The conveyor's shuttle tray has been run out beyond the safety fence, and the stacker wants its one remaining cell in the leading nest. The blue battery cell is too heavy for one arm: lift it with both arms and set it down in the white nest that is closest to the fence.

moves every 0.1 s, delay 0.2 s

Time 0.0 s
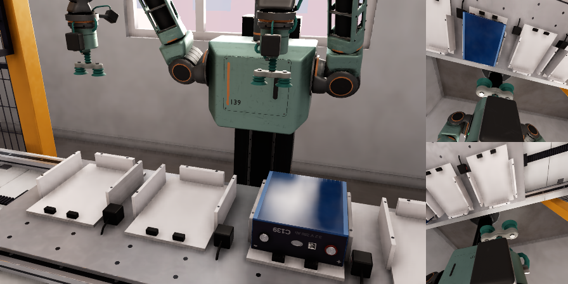C524 R430553463500600500404500529040e446488536 L529548424500600501405500530040e579486488

hold
R500498500 L500498500
R500493500e500493500 L500493500e500493500
R500486500e499485500 L500486500e500485500
R501479501e500479500 L500479501e500479500
R501475501e503478500 L501475501e500478501
R500473500e504477500 L501473500e500478502
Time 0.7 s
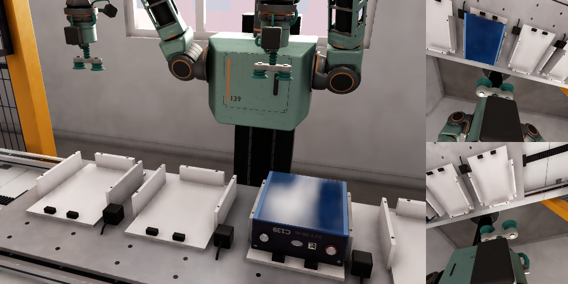C524 R430547463500600500404500529040e446482536 L529542424500600501405500530040e579481488

R500476500e502478500 L500476500e499479501
R500479500e500479500 L500479500e500479500
R500480500e499480500 L500480500e500479499
R500480500e499479500 L500480500e500479499
R500479500e500479500 L500479500e500479500
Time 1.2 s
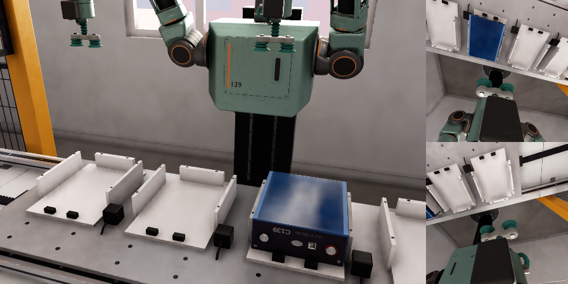C524 R430534463500600500404500529040e447470536 L529529424500600501405500530040e579470489

R500478500e500479500 L500478500e500479500
R500479500e499479500 L500479500e500479500
R500480500e499479500 L500480500e500479500
R500481500e499479500 L500481500e500479500
R500484500e496480500 L500484500e501479498
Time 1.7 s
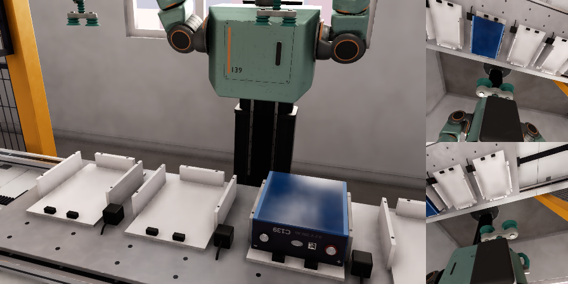C524 R430523463500600500404500529040e447459536 L529518424500600501405500530040e579458489

R500491500e496487500 L500491500e501486498
hold
R500500500 L500500500
hold
hold
